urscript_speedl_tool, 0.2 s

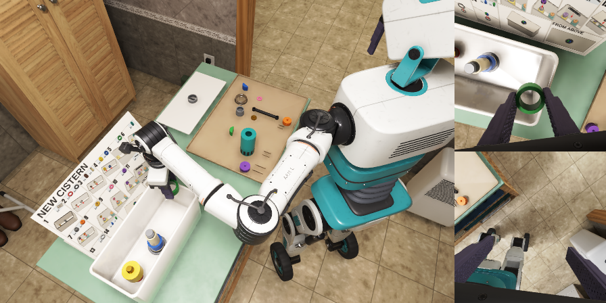R 558 670 884, 0 100 0, 96 0 30, 128. L -175 822 418, 1 100 1, 4 -1 100, 46. Base. Camera 1849, 0 83 55, 100 0 0

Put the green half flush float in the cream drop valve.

speedl(in_tool([0.000, 0.000, 0.000, 0.00, 0.00, 0.00]), a=5) # right
rq_move(0) # right
speedl(in_tool([0.094, -0.211, 0.017, 0.00, 0.00, 0.00]), a=5) # left
rq_move(183) # left
set_base([0.000, 0.000, 0.00])
